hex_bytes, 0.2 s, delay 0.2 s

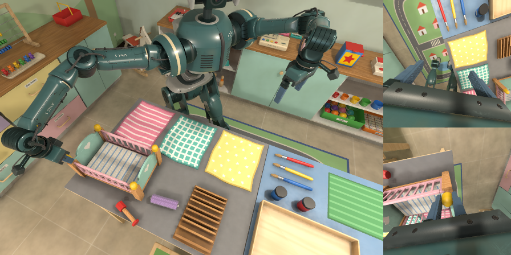R -449 683 338, 7 98 21, -94 -1 35, 25. L 376 497 528, 0 100 0, -82 0 -58, 110. Base. Camera 846, 3 81 59, 100 -4 0

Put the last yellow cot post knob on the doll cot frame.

80380384D800800800FFF800800800800800800000800800800
